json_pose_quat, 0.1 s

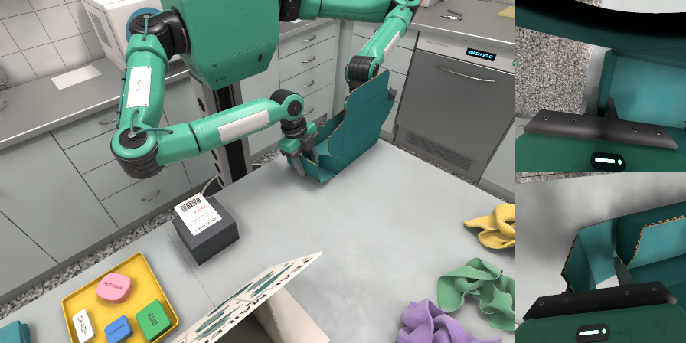R 515 -27 34, 22 18 -96, -13 98 16, 50. L 476 230 22, 8 3 -100, 13 -99 -1, 9. Camera 997 -460 625, -64 35 -68, 55 83 -10
{"right": {"position": [0.515, -0.027, 0.034], "rotation": [0.118, -0.058, 0.988, 0.086], "gripper": 0.050}, "left": {"position": [0.476, 0.230, 0.022], "rotation": [0.010, -0.997, -0.065, -0.043], "gripper": 0.009}}

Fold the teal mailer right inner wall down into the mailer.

{"right": {"position": [0.516, -0.026, 0.034], "rotation": [0.118, -0.058, 0.988, 0.083]}, "left": {"position": [0.476, 0.230, 0.017], "rotation": [0.019, -0.997, -0.065, -0.043], "gripper": 0.004}}
